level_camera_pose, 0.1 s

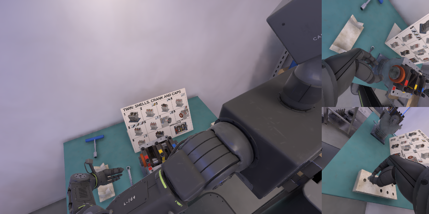R 407 890 606, 0 100 0, -99 0 -15, 0, tips 13 32 104, 13 49 105, 6 38 53, -8 35 47, -18 35 43. L -222 779 353, 89 27 37, 41 -83 -37, 30, tips 13 -18 105, 17 -61 105, 4 -61 105, -11 -61 102, -23 -63 92. Base. Camera 976, -3 72 70, 100 4 0
R602723402500600500401500485000t500500500i500500500m500500500r500500500l500500500 L444695338589527537541417463030t500500500i500500500m500500500r500500500l500500500 B500500500

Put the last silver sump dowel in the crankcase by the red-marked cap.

R600711401500600500401500485000t502514495i503486494r500500501 L444695338589527537541417462031t500501500
